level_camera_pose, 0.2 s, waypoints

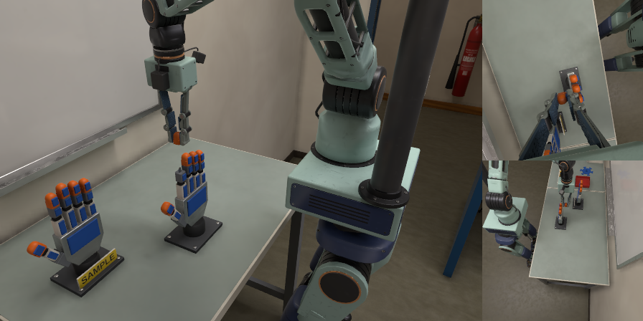R -146 367 793, 2 100 6, 89 1 -45, 21. Base. Camera 644, 0 48 88, 100 -1 0
R464592448502600506589501455021 B500500500

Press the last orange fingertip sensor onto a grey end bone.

R465593436503600505588500453000
